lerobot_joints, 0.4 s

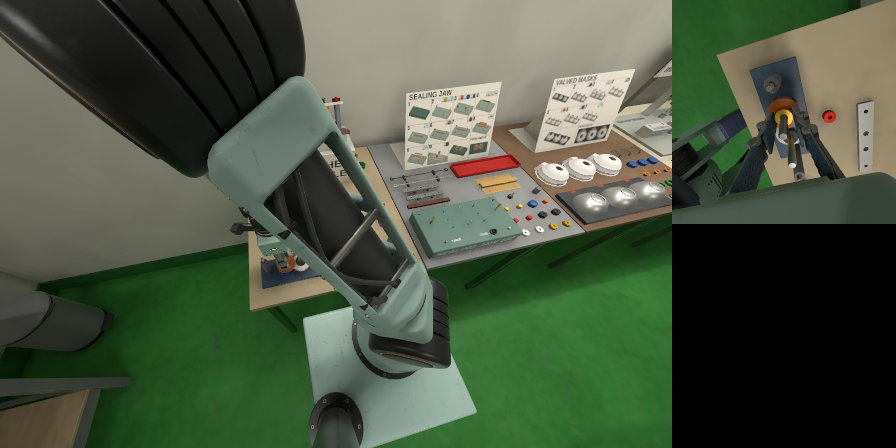R joints -64 27 -30 133 30 28 99, 304 206 83, -1 0 -100, 100 0 -1, 29. Torso joints 380. Base. Camera -11 119 704, 54 -13 -83, -23 -97 0
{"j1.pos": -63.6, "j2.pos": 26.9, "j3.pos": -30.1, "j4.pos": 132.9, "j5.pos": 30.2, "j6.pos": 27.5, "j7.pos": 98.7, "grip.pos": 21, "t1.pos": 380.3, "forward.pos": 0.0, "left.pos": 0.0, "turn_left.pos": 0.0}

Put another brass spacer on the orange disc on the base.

{"j1.pos": -63.6, "j2.pos": 26.8, "j3.pos": -30.1, "j4.pos": 132.9, "j5.pos": 30.2, "j6.pos": 27.5, "j7.pos": 98.7, "grip.pos": 50, "t1.pos": 380.3, "forward.pos": 0.0, "left.pos": 0.0, "turn_left.pos": 0.0}
